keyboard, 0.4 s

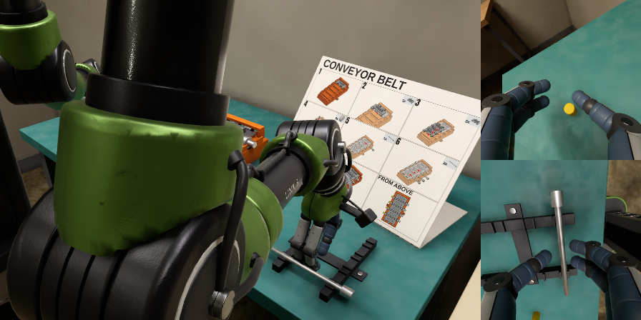R 129 475 510, -4 100 -4, -67 -6 -74, 22, tips 0 -20 146, 12 19 146, -12 19 147. L -440 470 1118, -54 57 62, 84 42 35, 27, tips 0 23 145, 12 -21 146, -12 -21 146. Base. Camera 1379, 0 50 87, 100 0 0

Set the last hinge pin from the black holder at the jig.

R> a2 f23 s1 x1 L> x1
